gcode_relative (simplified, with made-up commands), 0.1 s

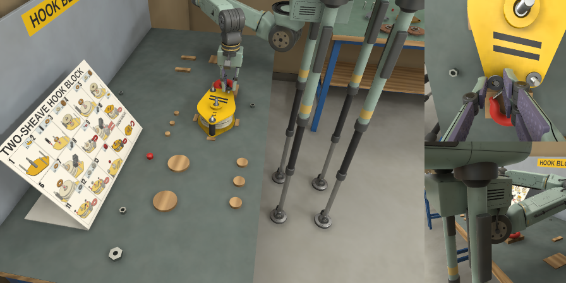R 415 249 936, 0 0 -100, 100 -1 0, 22. Base. Camera 300 1260 1603, 13 -72 -68, -99 -17 0

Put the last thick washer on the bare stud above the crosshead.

G91 G1 X0.1 Y0.0 Z-2.6 A0.0 B0.0 C0.0 S9.5
